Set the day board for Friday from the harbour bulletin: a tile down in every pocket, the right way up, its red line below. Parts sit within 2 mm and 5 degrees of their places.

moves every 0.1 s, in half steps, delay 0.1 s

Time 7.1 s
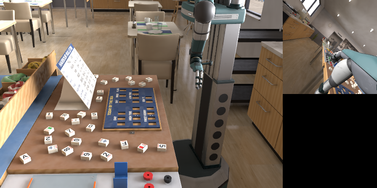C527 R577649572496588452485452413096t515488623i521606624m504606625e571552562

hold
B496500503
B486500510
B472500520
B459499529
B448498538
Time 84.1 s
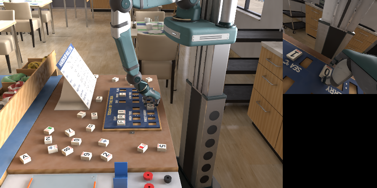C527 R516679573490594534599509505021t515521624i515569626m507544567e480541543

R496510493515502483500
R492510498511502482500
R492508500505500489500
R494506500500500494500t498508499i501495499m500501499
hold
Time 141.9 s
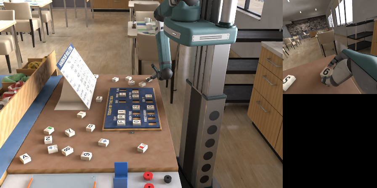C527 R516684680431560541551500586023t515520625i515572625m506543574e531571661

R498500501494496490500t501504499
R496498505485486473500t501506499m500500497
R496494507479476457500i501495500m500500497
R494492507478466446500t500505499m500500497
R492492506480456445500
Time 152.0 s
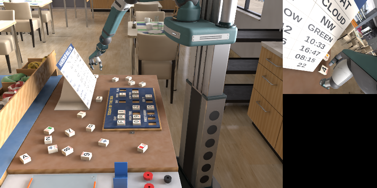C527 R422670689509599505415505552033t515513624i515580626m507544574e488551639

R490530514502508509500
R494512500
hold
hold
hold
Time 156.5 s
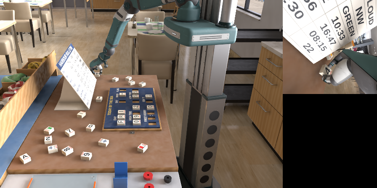C527 R425677689508592538402500519014t515526624i515568626m507544567e488556637

R543456414440560500500
R549470400435574496500
R549482393436580492500
R550488391439584487500
R550490389445586480500
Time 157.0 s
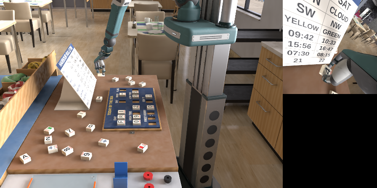C527 R437669660513596474434528569014t515526624i515568626m507544567e484531634

R554494384451588476500
R557498381459590470500
R557500379467590464500
R555502378477588458500
R557506373486582454500
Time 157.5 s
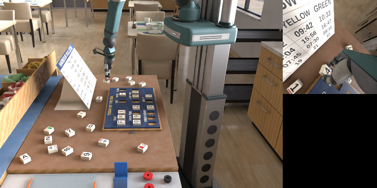C527 R451667628498579438509561578014t515526624i515568626m506544567e479525624

R558508369496578449500
R558506369507572446500
R557506366518564443500
R555512366530554444500
R553522365544544448500
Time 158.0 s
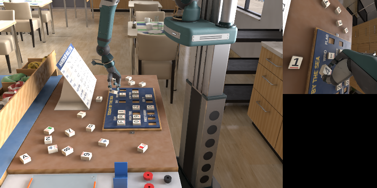C527 R465670594499586449575534556014t515526624i515568626m506544567e470528598

R545532386546532457500
R533538422537520471500
R517536461521510483500
R505526489509504492500
R500514500
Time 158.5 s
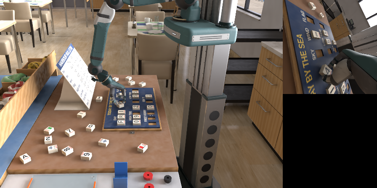C527 R472678576515595473588500547014t515526624i515568626m506544567e469543576

Rt499505499i501494499
hold
hold
Rt500503500i500497500
R502500501t501500500i499500500
R502498501t501498500i500502500
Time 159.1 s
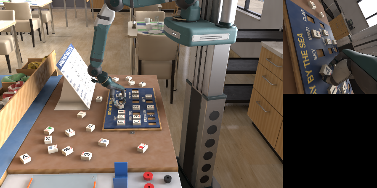C527 R472678576514595473588500547015t514526624i515568626m506544567e469543576

R502494501t500496500i500504500
R500482500t500489500i500511500m500500502
R500470500497498503500t500491500m500499503
R504468501487488517500i500506500m500500505
R505470504476476533500m500500504
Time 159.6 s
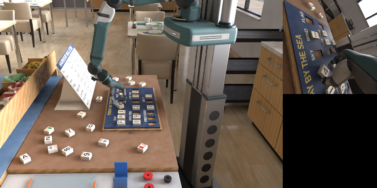C527 R472675576514595473588501548028t515517624i515577626m506543569e469539577

R509476507468462545500m500501503
R509484507470454554500m500500502
R509490505475448559500
R507492504481446561500
R508496502489444561500
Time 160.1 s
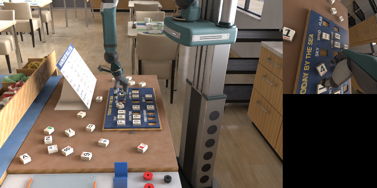C527 R473670577490586451557546568031t515515624i515579626m506543574e470522581

R506498502497444562500
R506500502503444561500
R506500502512444562500
R506502502518444561500
R506504502526446563500
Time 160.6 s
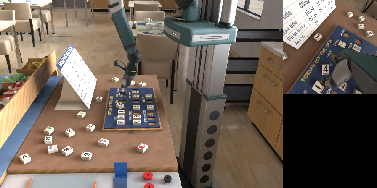C527 R475668577474575440480557580031t515515624i515579626m506543574e469532586

R506508500533446566500
R509512498537450567500
R507516496536462556500
R505520495528474541500
R503516497516486523500
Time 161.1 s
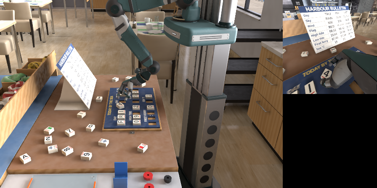C527 R476670577459575449428508569031t515515624i515579626m506543574e471559586

hold
hold
hold
hold
R490518497
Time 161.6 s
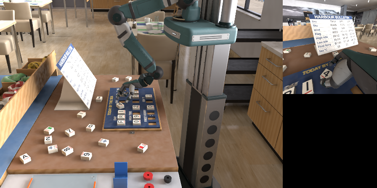C527 R476672577456575451425500566031t515515624i515579626m506543574e471562586

R484532498
R486534498500500500500
R494528498
R500516500
R502506501500500500500
